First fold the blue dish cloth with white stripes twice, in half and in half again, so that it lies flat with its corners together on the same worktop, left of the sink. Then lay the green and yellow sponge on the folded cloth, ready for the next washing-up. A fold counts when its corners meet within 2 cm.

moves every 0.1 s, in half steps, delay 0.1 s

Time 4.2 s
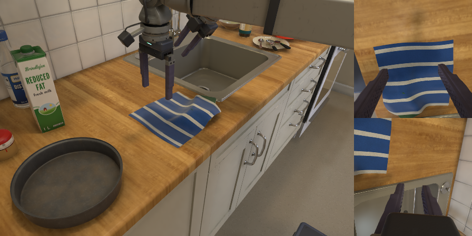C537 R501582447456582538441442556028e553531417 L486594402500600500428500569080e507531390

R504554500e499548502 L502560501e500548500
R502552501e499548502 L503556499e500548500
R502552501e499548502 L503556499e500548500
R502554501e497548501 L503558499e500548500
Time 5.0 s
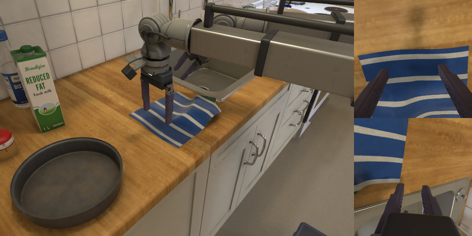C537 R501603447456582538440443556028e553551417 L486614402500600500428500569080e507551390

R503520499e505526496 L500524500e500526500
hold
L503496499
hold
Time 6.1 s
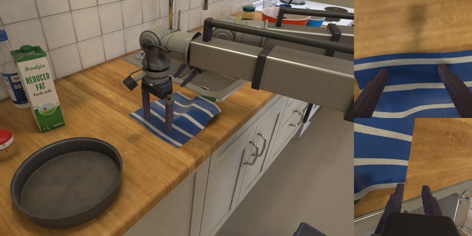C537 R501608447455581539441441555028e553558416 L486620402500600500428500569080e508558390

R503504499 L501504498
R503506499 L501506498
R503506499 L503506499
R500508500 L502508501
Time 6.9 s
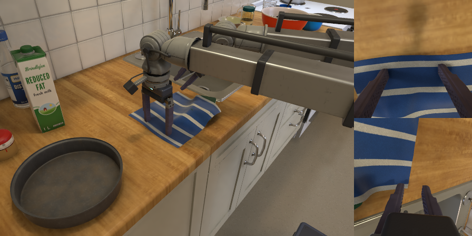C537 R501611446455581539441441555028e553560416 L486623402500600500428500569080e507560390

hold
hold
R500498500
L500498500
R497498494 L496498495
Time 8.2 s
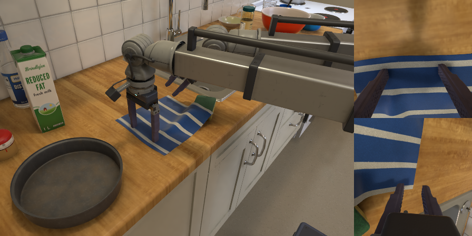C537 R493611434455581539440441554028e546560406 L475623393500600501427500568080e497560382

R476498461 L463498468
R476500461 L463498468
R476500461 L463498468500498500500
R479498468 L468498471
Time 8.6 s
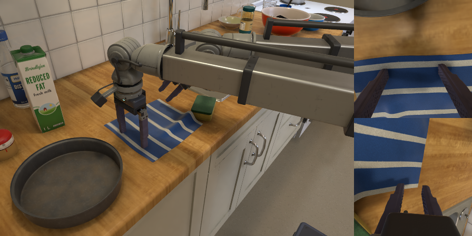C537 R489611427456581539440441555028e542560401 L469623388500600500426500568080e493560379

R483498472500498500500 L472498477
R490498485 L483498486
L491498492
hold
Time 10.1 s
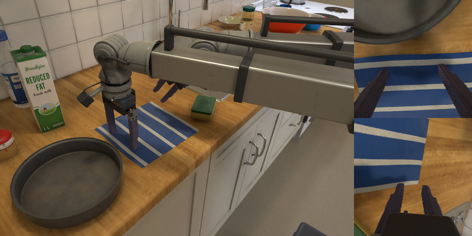C537 R486608422455581538440441554028e539557396 L464620384500600500426500567080e487557374

hold
R506506497494500494500 L500496500500500500460
R510518494489502487500 L500496500500500500460
R514528492483502481500 L500496500500500500460
R515530490479502477500 L500496500
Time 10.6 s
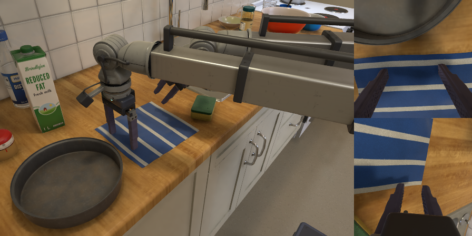C537 R487610421460585535437447557028e536557398 L464620384500600500426500567080e487557374

R518530489477502476500 L500496500499502502500
R519526487475502475500 L500496500499502502460
R519522487475502475500 L500496500500502500467
R519518487475502475500 L500496500500502500500
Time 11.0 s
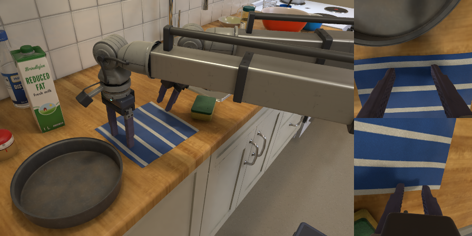C537 R490617419476595521431468565028e529557404 L463620384500600500427500568048e487557375

R518514489476502473500 L498496499
R518510489476502473500 L500496500500502500500
R515504490481502478500 L500496500
R512500491485502482500 L500496500
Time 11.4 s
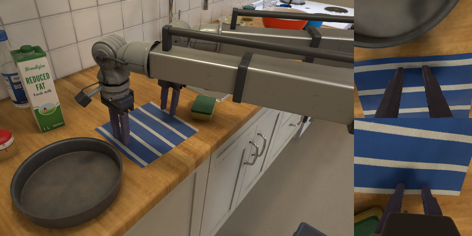C537 R493619417492599507428489569028e523557409 L463620383500600500427500569028e486557374

R508498493
hold
hold
hold
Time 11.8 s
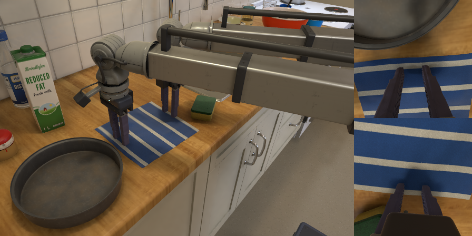C537 R494620416500600501428500570028e519557411 L462620383500600500427500569028e486557374

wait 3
R502498501 L503498499
R502500501 L503500499
R502502501 L502502501
R502504501 L502504501
R502506501 L502506501
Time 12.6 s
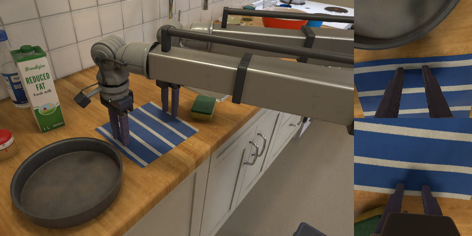C537 R494621416500600501428500570028e519558411 L462621383500600500427500569028e486558374

R503506499 L503506499
R503506499 L502506501
R503506499 L502506501
R502508501 L502508501
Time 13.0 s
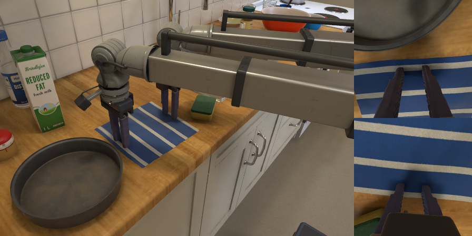C537 R494622416500600501428500570028e519559411 L462622383500600500427500569028e486559374

R502508501 L503506499
R502498501e500498500 L502498501e500498500
hold
hold
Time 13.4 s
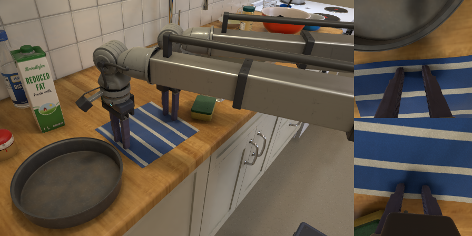C537 R494623415500600500428500570028e519560411 L463623383500600500428500569028e486560374

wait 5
R502500501
hold
hold
L500500500
hold
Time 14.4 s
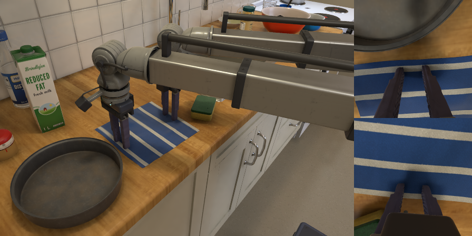C537 R494623415500600501428500570028e519560411 L463623383500600500427500569028e486560374

R502502501 L500502500
hold
hold
hold
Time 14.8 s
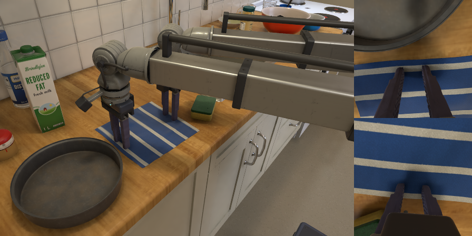C537 R494623415500600500428500570028e519560411 L463623383500600500428500569028e486560374

R500502500500500500490 L499502502500500500490
hold
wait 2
L499502502
hold
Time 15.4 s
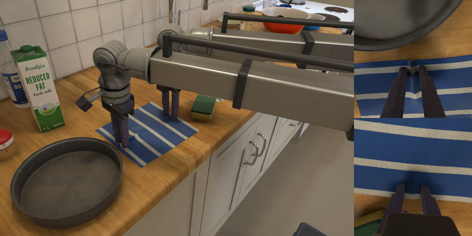C537 R495623415500600501428500570019e519561411 L463623383500600500428500569019e486561374

R498502503
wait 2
R498502503500500500494 L497502501501500498494
R498502503500500500491 L497502501501500498491
R499502506
R499502506500500500491 L496502500
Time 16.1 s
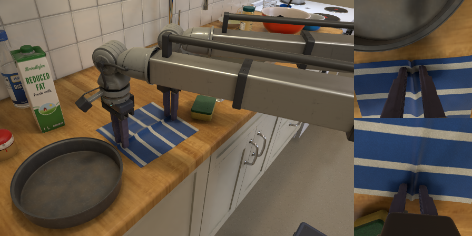C537 R495623415500600501428500570013e519561411 L463623383500600500428500569015e486561374

R499502506500500500496 L496502500500500500496
R502502505 L496502500500500500495
R500502504
L496502503
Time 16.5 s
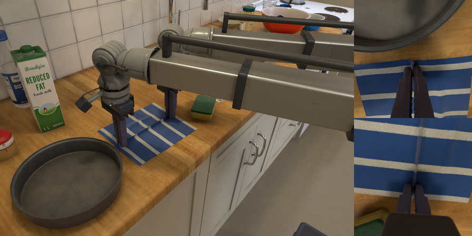C537 R495623415500600501428500570006e519561411 L463623383500600500428500569003e486561374

R498502503
L498502503
R497502501
hold
L500502504
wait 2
R497502501505500507500 L498502503506500506500
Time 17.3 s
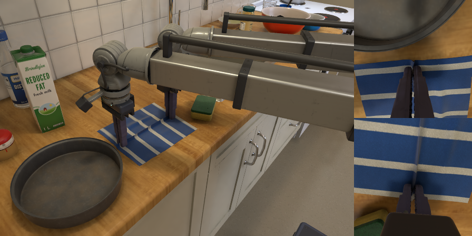C537 R495623415500600501428500570006e519561411 L463623383500600500427500569003e486561374

R496500503513500514500 L497500505514500512500
R495496504520500521500 L497496505521500519500
R493492508525500525495 L493492508526500524500
R491484508527500529500 L492486509526500526500
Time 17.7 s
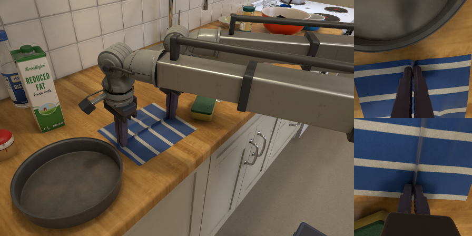C537 R495623415493599508429489569004e524561407 L463623383492599507428489568002e491561370

R490476510527500529500 L490478510527500529500
R491468511527500529500 L491468511527500529500
R491462511528500527500 L491462511528500527500
R489458512528500527500 L489458515528500527500
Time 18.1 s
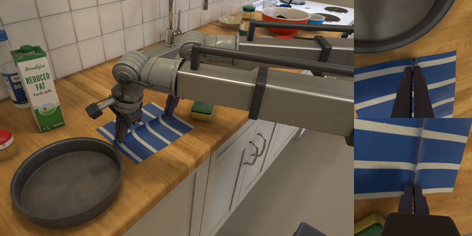C537 R492618417472592527434461564002e536561397 L460619385472592527433461563002e503561360

R486456513528500527500 L487454515528500527500
R484450516525500528500 L483450518527500529500
R483446518525500528500 L483444518527500529500
R482442520526500526500 L482442520528500527500
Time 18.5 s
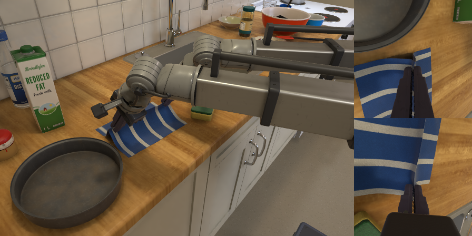C537 R489610420456579543444438555002e543561391 L457610388456578543443438554002e510561354

R481438521528500527500 L482438520528500527500
R480434523528500527500 L479436520526500526500
R482432524525500528500 L478434522526500526500
R482432524525500525500 L477432524525500525500
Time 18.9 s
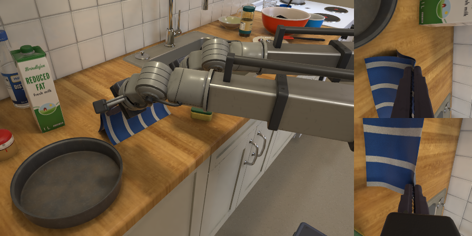C537 R485600424444563555455422543002e546561389 L454600392444562555454422543002e513561351

R480434523523500524500 L480434523523500524500
R481442521520500521500 L484442521520500521500
R486452517516500516500 L488454516516500516500
R494472510508500509500 L494472510
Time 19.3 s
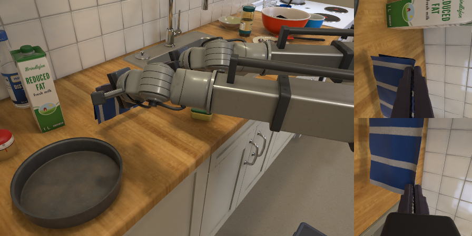C537 R481588428435543563469410530002e547561388 L449588396436543563468410529002e514561350

R500486504 L500486504504500505500
hold
hold
R502498501500500500500
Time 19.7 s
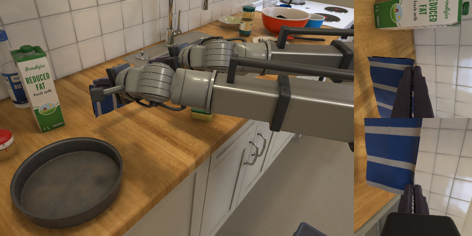C537 R480585429434538564473408527002e547561388 L448585397434538565472408526002e514561350

hold
hold
L503496502
hold
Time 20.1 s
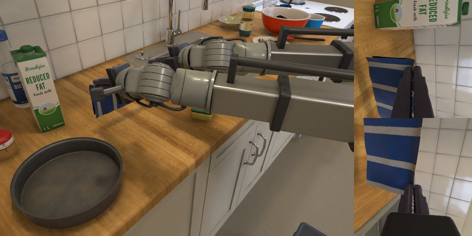C537 R480585429434538564473408527002e547561388 L448585397434538565472408526002e514561350

hold
hold
R502496501
hold
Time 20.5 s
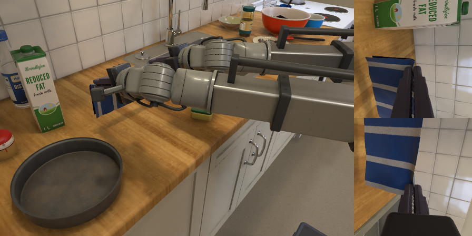C537 R480585429434538564473408527002e547561388 L448585397434538565472408525002e514561350

hold
hold
R502498501 L503498502
R502508501e500510500 L503508502e502510501
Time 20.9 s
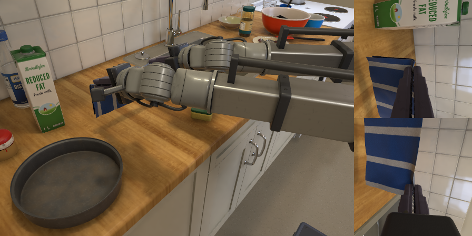C537 R480585429434538564473408527002e547561388 L448585397434538565472408525002e514561350

R503524502e500526500 L502524501e500526500
R503540502e500542500 L502540501e500542500
R502548501e500548500 L502548501e500548500
R502546501e498548499 L502546501e500548500
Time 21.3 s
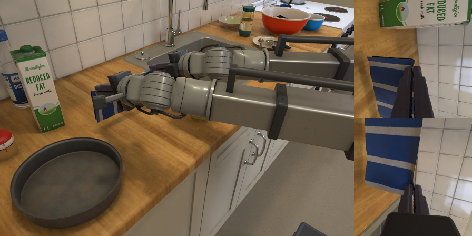C537 R480590429434538564473408527002e547565388 L448590397434538565472408526002e514565350

R502534501e498538499 L502534501e500538500
Re501518498 L502516501e500518500
Le500504500
R503496499
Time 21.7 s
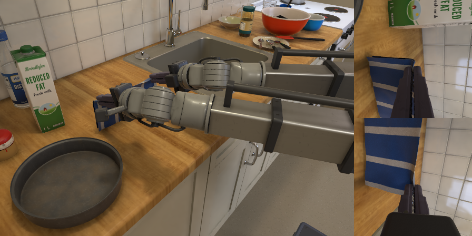C537 R480596429434538564473408527002e547572388 L448597397434538565472408526002e514572350

hold
hold
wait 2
L503498499
R510504494498500499500 L508504493498500499500
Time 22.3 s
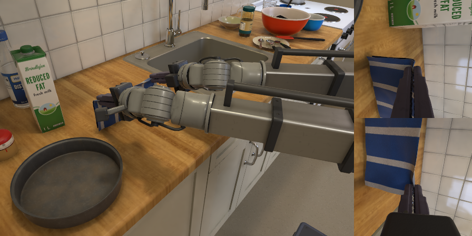C537 R480597429434538564473408527002e547572388 L448597397434538565471408526002e514572350

R517510487497500496500 L518510485495500497500
R527514476496500495500 L527512476496500495500
R532514472494500494500 L535514471494500494500
R537514468494500494500 L537514468494500494500
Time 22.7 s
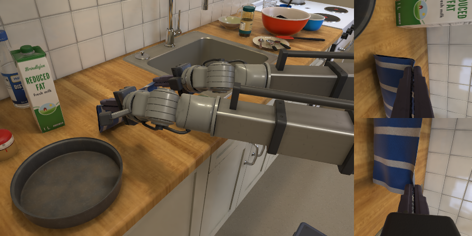C537 R485599425435542563470409529002e550573385 L453599393435542563469409528002e518573347

R535514467494500494500 L537514468494500494500
R535514467494500494500 L535514467494500494500
R534514469494500494500 L535514467494500494500
R532518468493500492500 L534518469492500493500
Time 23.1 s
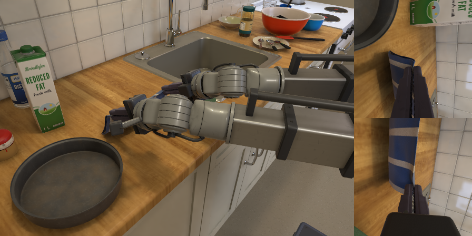C537 R491602419437547562466412532002e555573382 L459602387437547562466412532002e522573344

R531522469490500490500 L531522469490500490500
R530530471486500488500 L530530471488500489500
R531536474486500485500 L528534475486500485500
R529538473484500484500 L529538477484500484500
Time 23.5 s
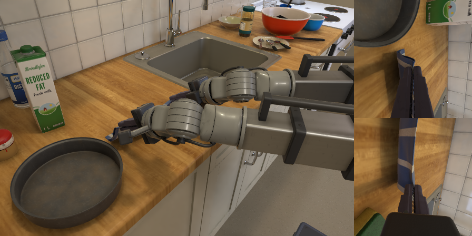C537 R497608412441557558459418539002e559573378 L466608380441557558459418539002e527573340

R528538475482500483500 L527538476482500483500
R528538475482500483500 L527538476482500483500
R527538476482500483500 L525538475482500483500
R526536478484500484500 L522534478484500484500
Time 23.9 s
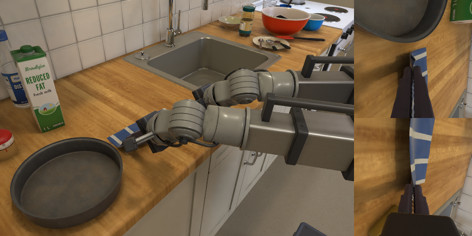C537 R502615408447568551451427547002e560572377 L470615376447568551450427547002e528572339

R521528482487500486515 L520528481487500486512
R512516491493500492512 L512514491
L506506497
hold
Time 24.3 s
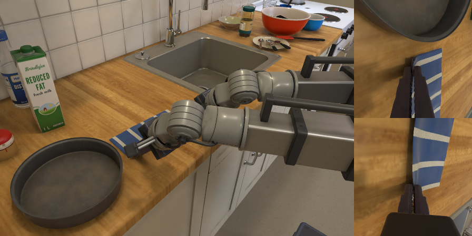C537 R505620405453575546446434552009e560573377 L473620373453575546445434552012e527573339

L502498501
hold
R503498499 L503498499
R511498492 L511498492
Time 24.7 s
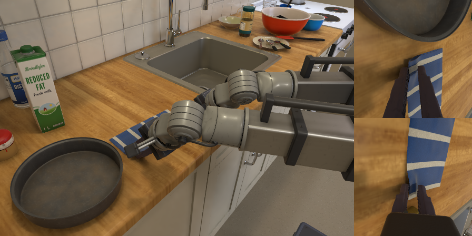C537 R505620405453576546446434552014e560572377 L473620373453575546445434552014e527572339

R521498482 L519498483
R526498478 L524498477
R524498477 L525498475
R517498487 L518498485
